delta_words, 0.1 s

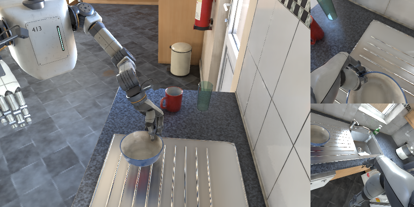R -369 416 520, 0 100 0, 63 0 -77, 96, tips 15 -12 123, 21 106 124, 4 106 125, -13 107 122, -28 104 102. L -3 612 612, 3 77 -64, -66 -46 -59, 0, tips 16 -39 124, 22 -52 125, 6 -51 126, -13 -47 121, -28 -49 109. Camera 706, 0 60 80, 100 0 0

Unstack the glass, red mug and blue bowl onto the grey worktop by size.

R right 0 L left 7 up 1 away 19 cw 1t506468484i497516492m499513492r501504498l500500500
